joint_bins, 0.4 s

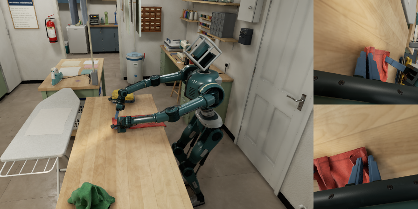R joints 82 5 -95 30 96 -58 25, 699 -83 898, 31 23 -92, 0 -97 -24, 13. L joints 78 19 -98 41 140 -37 3, 701 78 907, 42 -67 -62, -2 -68 73, 3. Torso joints 413. Base. Camera 675 1443 1790, -18 -87 -46, -98 19 2

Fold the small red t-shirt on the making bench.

127 126 129 124 128 128 125 16 128 128 128 128 128 128 128 0 128 128 128 128
